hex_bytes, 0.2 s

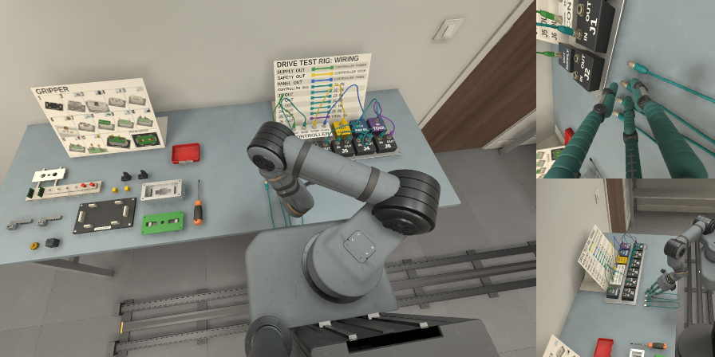R 70 876 452, -6 78 63, 91 30 -29, 30. Base. Head -8 62. Camera 907, 0 88 47, 100 0 0

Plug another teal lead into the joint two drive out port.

7E7811841800800800C36800800800800800
